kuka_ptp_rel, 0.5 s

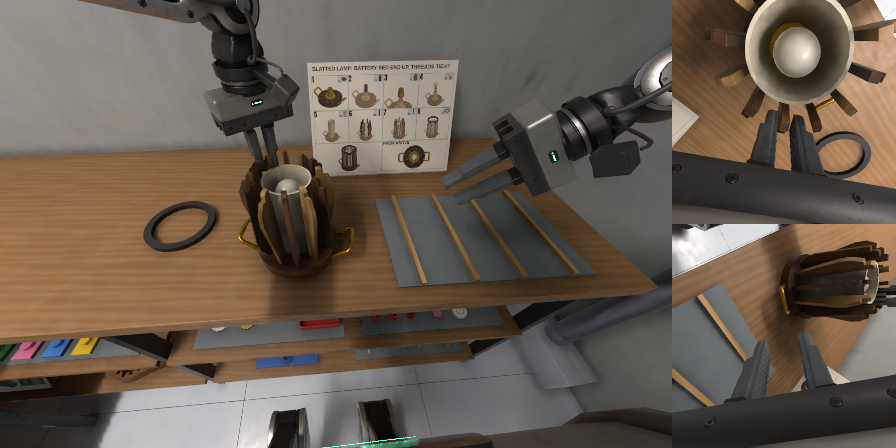R joints 97 84 -88 120 -54 63 44, 374 -217 206, 16 69 -71, 16 69 71, 31. L joints 126 17 -125 82 -52 74 82, 489 86 198, 1 -1 -100, -54 84 -1, 14. Torso joints 416. Base. Head -5 48. Camera 119 -7 427, 67 -6 -74, -9 -100 0

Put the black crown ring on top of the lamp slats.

L: PTP_REL {A1 2.15, A2 0.00, A3 1.58, A4 -1.99, A5 1.57, A6 3.87, A7 -0.96}
